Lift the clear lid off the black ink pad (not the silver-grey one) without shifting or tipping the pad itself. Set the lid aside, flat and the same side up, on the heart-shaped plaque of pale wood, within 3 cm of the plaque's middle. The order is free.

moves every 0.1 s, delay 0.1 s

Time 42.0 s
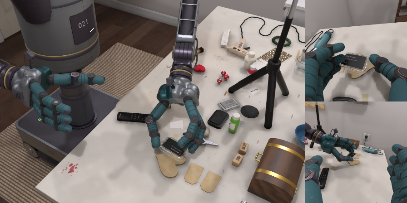C543 R440667429595507471472486405202t500381732i537616735m500616735r463616735e311565422 L511703411482542411408524530072t500555732i537455734m500455734r463438735e529598574

L490515485500506500500e485491458
L494518491501502499500e490507480
L498511497
L500504500
hold
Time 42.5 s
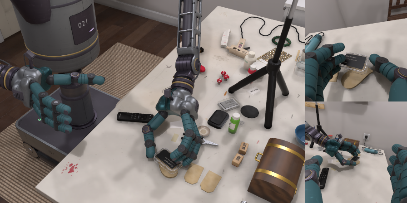C543 R440667429595507471472486405202t500381732i537616735m500616735r463616735e311565422 L508710405475542413411524538072t500555732i537455734m500455734r463438735e524599563

hold
hold
L500501502500500500500
L500503503500502500500
L501504502500503500500
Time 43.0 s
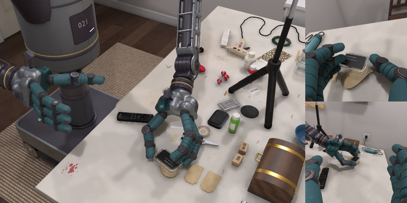C543 R440667428595507471472486405202t500381732i537616735m500616735r463616735e311565422 L508710405475543413410524537072t500555732i537455734m500455734r463438735e524598562

L501505502500504500500
L500505501500504500500
L500505502500504500500
L500504501501503500500
L501505502
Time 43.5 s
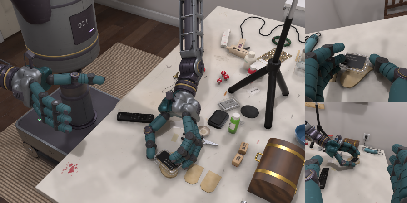C543 R440667428595507471472486405202t500381732i537616735m500616735r463616735e311565422 L508713406469542415413524544072t500555732i537455734m500455734r463438735e521596556

L500505501
L499506502500500499500
L500504501
L500503501
L500502501
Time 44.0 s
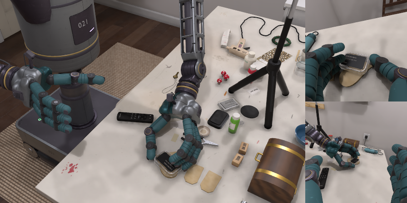C543 R440667428595507471472486405202t500381732i537616735m500616735r463616735e311565422 L508715406468543415414524544072t500555732i537455734m500455734r463438735e520598555

L499503502
L499500501
hold
hold
hold
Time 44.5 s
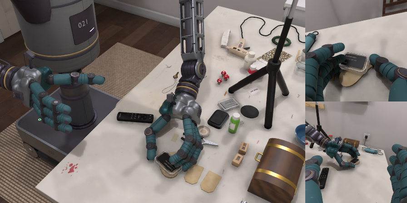C543 R440667428595507471472486405202t500381732i537616735m500616735r463616735e311565422 L508715406469543415414524544072t500555732i537455734m500455734r463438735e520597555

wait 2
Lt500497500r500505500
Lt500499500r500500501
Lt500501500i500499500m500499500r500499500
Lt500502500i500498500m500498500r500499500
Lt500503500i500497500m500497500r500498499
Lt500503500i500496500m500496500r500498500
Lt500508500i500487501m500487501r500492500
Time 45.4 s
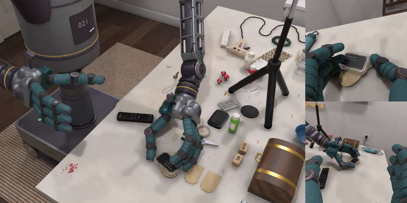C543 R440667428595507471472486405202t500381732i537616735m500616735r463616735e311565422 L508715406469543415414524544076t500557732i537453734m500453734r463435735e520597555

Lt500513500i500480501m500480501r500487500
Lt500516500i500478500m500478500r500485499
L500500502t500514500r500491499
Lt500512500r500497500
L499502502500501500500t500510500r500501500
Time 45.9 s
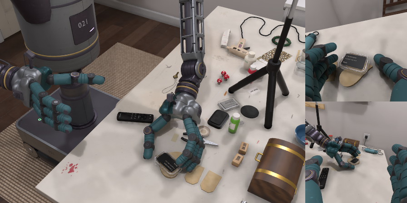C543 R440667428595507471472486405202t500381732i537616735m500616735r463616735e311565422 L508715406469543415413524544115t500572732i537429734m500429734r463420735e520597555

L499498502t500509499r500503500
L499491503r500504500
L501480506t500504500r500505500
L504471511t500497500r500505500
L506466518t500495501e513468517
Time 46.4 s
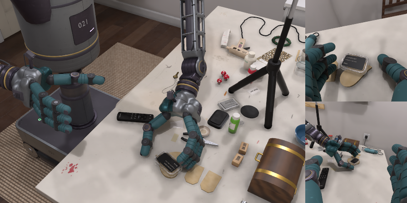C543 R440667428595507471472486405202t500381732i537616735m500616735r463616735e311565422 L509708408469543415414524544125t500581732i537428734m500428734r463425735e523591558

L508465524e514466522
L510465528t500497500
L510468529
L510473527
L508479524
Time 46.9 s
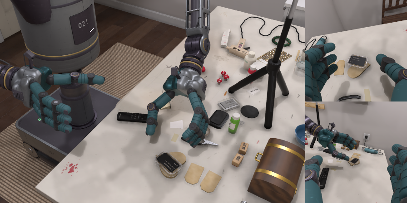C543 R440667429596507471472486405202t500381732i537616735m500616735r463616735e311565422 L513693419470544415413524544120t500576732i537428734m500428734r463427735e530574572

L506486517
L502494509
hold
hold
hold
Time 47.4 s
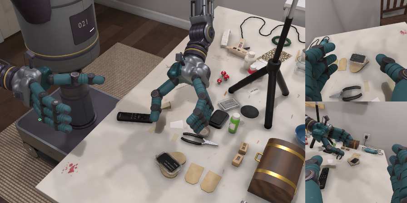C543 R440667428595507471472486405202t500381732i537616735m500616735r463616735e311565422 L515688425468543416414524545120t500575732i537427734m500427734r463427735e531570574

hold
hold
hold
L500500501
hold
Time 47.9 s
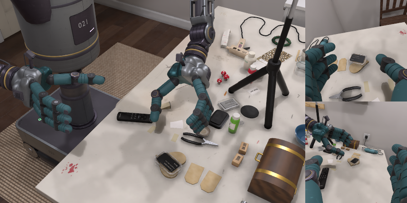C543 R440667428595507471472486405202t500381732i537616735m500616735r463616735e311565422 L515688425468543416414524545120t500575732i537427734m500427734r463427735e531570574

hold
hold
hold
hold
hold
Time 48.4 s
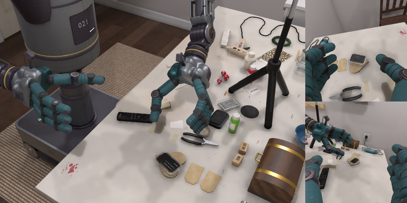C543 R440667428595507471472486405202t500381732i537616735m500616735r463616735e311565422 L515688425468543416414524545120t500575732i537427734m500427734r463427735e531570573

done
